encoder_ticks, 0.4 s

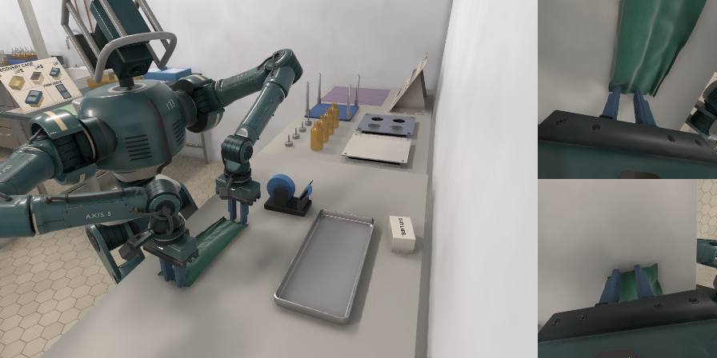R joints 96 49 -102 113 95 -85 -37, 398 -196 899, -9 -1 -100, -98 -17 9, 24. L joints 115 20 -122 114 -69 61 1, 354 52 899, -9 -1 -100, -98 -17 9, 24. Torso joints 356. Base. Camera 933 -485 1440, -57 67 -48, 77 63 -5
3144,2604,884,3336,3131,1086,1631,24,3356,2271,665,3341,1258,2741,2058,24,356,0,0,2048

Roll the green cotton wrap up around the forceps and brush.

3138,2601,881,3333,3128,1090,1631,24,3347,2269,662,3335,1258,2740,2053,24,355,0,0,2048
